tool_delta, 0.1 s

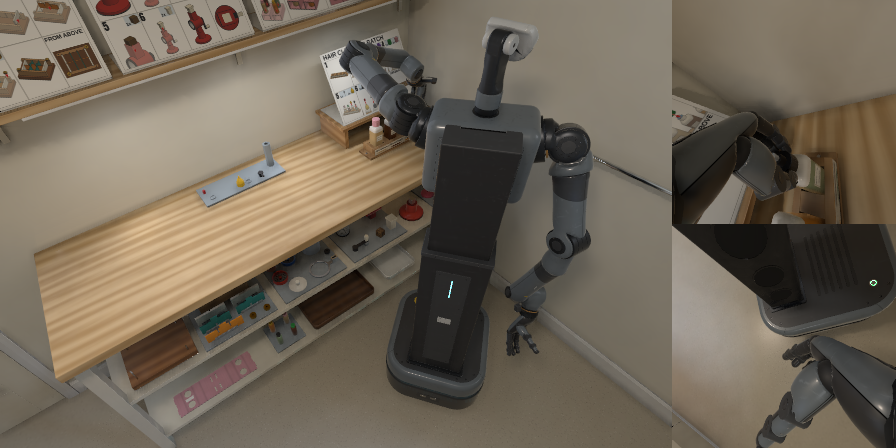R 588 1430 716, 11 47 -88, -42 82 38, 96, tips 17 -13 122, 29 106 123, 6 107 125, -18 107 121. L 300 886 1624, -1 100 0, -36 0 -93, 23, tips 17 -26 123, 25 -66 124, 6 -66 124, -14 -42 56. Base. Camera 1896, -5 70 71, 100 8 0

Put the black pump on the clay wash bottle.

R500500500t500500500 L499499502500501507485t501485496i500507499m500506498r500500500 B500500500
